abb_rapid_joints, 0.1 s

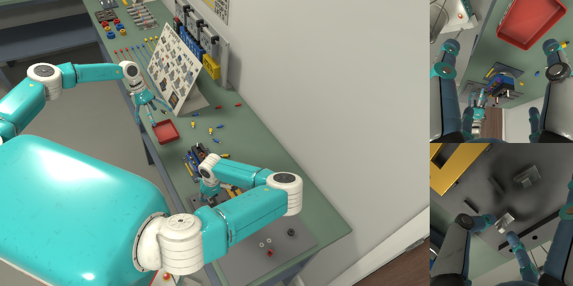R joints 63 48 -92 107 67 -65 -68, 377 -205 31, 0 0 -100, -82 57 0, 24, tips 0 -18 123, 97 0 108, 0 19 123, -93 0 111. L joints 80 37 -87 57 -58 65 60, 567 137 168, -8 -44 -90, 81 49 -32, 126, tips 0 73 123, 73 0 123, 0 -73 123, -73 0 123. Torso joints 586. Base. Camera -145 -409 1057, 59 22 -77, 39 -92 3
T_ROB_R: MoveAbsJ [63.3,48.5,-91.9,106.7,66.9,-65.0,-68.3], vmax, fine, tool0;
T_ROB_R: g_MoveTo 23.6;
T_ROB_R: Set_thumb [0.0,-18.4,123.0];
T_ROB_R: Set_index [96.6,0.0,108.1];
T_ROB_R: Set_middle [0.0,18.5,122.8];
T_ROB_R: Set_ring [-93.1,0.0,111.3];
T_ROB_L: MoveAbsJ [79.7,36.6,-86.7,56.9,-57.7,65.2,60.2], vmax, fine, tool0;
T_ROB_L: g_MoveTo 126.1;
T_ROB_L: Set_thumb [0.0,72.7,123.1];
T_ROB_L: Set_index [72.8,0.0,123.1];
T_ROB_L: Set_middle [0.0,-72.8,123.1];
T_ROB_L: Set_ring [-72.8,0.0,123.1];
Set_torso [586.0];
Set_base [0.0,0.0,0.0];

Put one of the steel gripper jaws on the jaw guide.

T_ROB_R: g_MoveTo 18.9;
T_ROB_R: Set_thumb [0.0,-14.4,123.0];
T_ROB_R: Set_index [97.2,0.0,108.4];
T_ROB_R: Set_middle [0.0,15.5,122.8];
T_ROB_R: Set_ring [-96.5,0.0,108.1];
Set_base [0.0,-0.1,0.0];
